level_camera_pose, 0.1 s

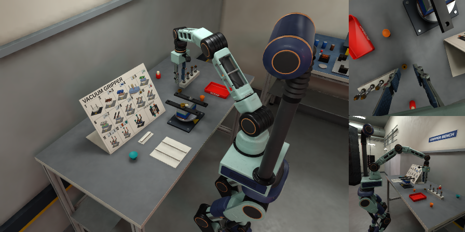R 34 892 1373, 0 100 -1, -69 0 -72, 44. Base. Camera 1857, 0 65 76, 100 0 0
R508723593500600499431500428044 B500500500

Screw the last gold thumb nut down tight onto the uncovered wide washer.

R508730598500600500442500418044
